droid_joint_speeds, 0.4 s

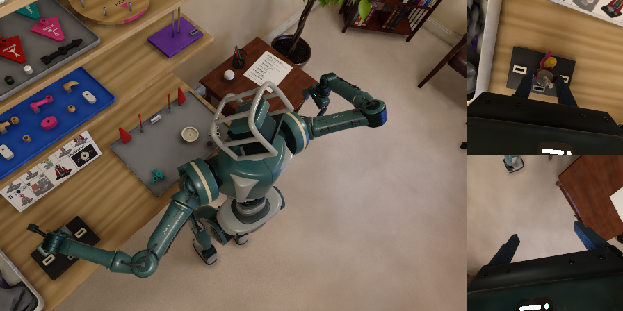R joints 44 137 -68 126 111 -62 90, 169 -517 226, 0 0 -100, 99 -17 0, 110. L joints 113 125 -104 81 -93 72 -28, 196 735 161, 39 11 -91, 27 -96 0, 43. Torso joints 372. Base. Camera -331 508 1553, 31 -36 -88, -54 -83 15

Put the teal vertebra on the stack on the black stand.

[0.00, 0.00, 0.00, 0.00, 0.00, 0.00, 0.00, 0.00, -0.09, 0.15, 0.17, 0.19, 0.00, 0.11, 0.03, 0.61, 0.001, 0.000, 0.000, 0.000]
